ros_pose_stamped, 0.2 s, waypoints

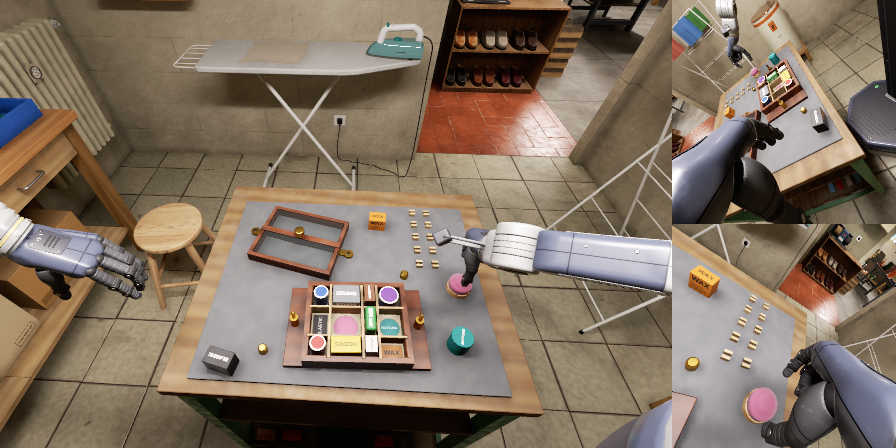R 491 -322 110, -1 0 -100, 94 -35 -1, 40, tips 15 9 125, 15 85 125, 7 43 74, -10 40 66, -22 39 60. L 429 363 211, 0 0 -100, 3 100 0, 96, tips 15 12 123, 21 -106 124, 4 -106 125, -13 -107 122, -28 -104 102. Base. Camera 112 -7 696, 67 -6 -74, -9 -100 0
right_pose: {position: {x: 0.4914, y: -0.3225, z: 0.1102}, orientation: {x: -0.821, y: -0.571, z: 0.002, w: 0.004}}
right_gripper: {position: 0.0400}
right_thumb: {thumb_x: 0.0149, thumb_y: 0.0089, thumb_z: 0.1245}
right_index: {index_x: 0.0153, index_y: 0.0846, index_z: 0.1251}
right_middle: {middle_x: 0.0066, middle_y: 0.0434, middle_z: 0.0737}
right_ring: {ring_x: -0.0099, ring_y: 0.0403, ring_z: 0.0659}
right_little: {little_x: -0.0217, little_y: 0.0394, little_z: 0.0597}
left_pose: {position: {x: 0.4292, y: 0.3634, z: 0.2110}, orientation: {x: 0.014, y: 1.000, z: 0.000, w: 0.000}}
left_gripper: {position: 0.0960}
left_thumb: {thumb_x: 0.0150, thumb_y: 0.0120, thumb_z: 0.1231}
left_index: {index_x: 0.0211, index_y: -0.1057, index_z: 0.1242}
left_middle: {middle_x: 0.0040, middle_y: -0.1062, middle_z: 0.1253}
left_ring: {ring_x: -0.0125, ring_y: -0.1069, ring_z: 0.1215}
left_little: {little_x: -0.0281, little_y: -0.1044, little_z: 0.1022}
base: {forward: 0.0000, left: 0.0000, turn_left: 0.000}

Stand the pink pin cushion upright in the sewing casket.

right_pose: {position: {x: 0.4945, y: -0.3348, z: 0.0916}, orientation: {x: -0.827, y: -0.562, z: 0.002, w: -0.003}}
right_gripper: {position: 0.0402}
right_thumb: {thumb_x: 0.0150, thumb_y: 0.0087, thumb_z: 0.1245}
right_index: {index_x: 0.0153, index_y: 0.0848, index_z: 0.1251}
right_middle: {middle_x: 0.0066, middle_y: 0.0434, middle_z: 0.0738}
right_ring: {ring_x: -0.0100, ring_y: 0.0403, ring_z: 0.0660}
right_little: {little_x: -0.0213, little_y: 0.0394, little_z: 0.0590}
left_pose: {position: {x: 0.4297, y: 0.3633, z: 0.2114}, orientation: {x: 0.015, y: 1.000, z: 0.000, w: 0.001}}
